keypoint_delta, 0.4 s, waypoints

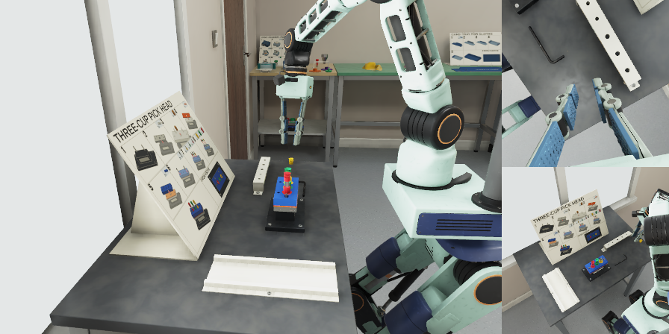R 113 351 1089, -8 98 -19, -90 1 43, 26. Camera 1314, -1 38 93, 100 2 0

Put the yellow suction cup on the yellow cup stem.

R511556566498498493490497498
